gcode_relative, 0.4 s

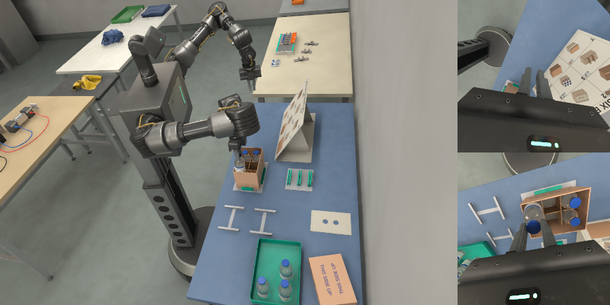R 363 -72 209, -4 -3 -100, 17 98 -3, 27. L 431 349 297, 0 0 -100, 99 13 0, 12. Base. Camera 564 -1090 1222, -17 71 -69, 98 7 -17

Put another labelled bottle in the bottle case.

T1 G91 G1 X-2.1 Y-1.2 Z-28.4 A1.0 B-1.7 C0.5 S0.5
